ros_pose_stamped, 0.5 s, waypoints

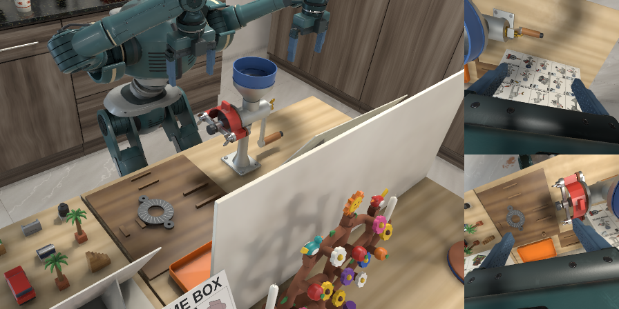R 397 -125 1164, -5 6 -100, 8 100 5, 100. L 440 265 1150, 0 0 -100, 0 100 0, 110. Base. Camera 1192 -697 1682, -58 54 -62, 64 77 7
right_pose: {position: {x: 0.3974, y: -0.1249, z: 1.1645}, orientation: {x: -0.041, y: -0.998, z: -0.027, w: 0.026}}
right_gripper: {position: 0.1002}
left_pose: {position: {x: 0.4404, y: 0.2646, z: 1.1500}, orientation: {x: -0.001, y: 1.000, z: -0.001, w: 0.000}}
left_gripper: {position: 0.1100}
base: {forward: 0.0000, left: 0.0000, turn_left: 0.000}

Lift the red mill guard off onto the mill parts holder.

right_pose: {position: {x: 0.3968, y: -0.1288, z: 1.1125}, orientation: {x: -0.286, y: -0.920, z: -0.189, w: 0.192}}
right_gripper: {position: 0.0432}
left_pose: {position: {x: 0.4403, y: 0.2645, z: 1.1499}, orientation: {x: -0.001, y: 1.000, z: 0.000, w: 0.000}}
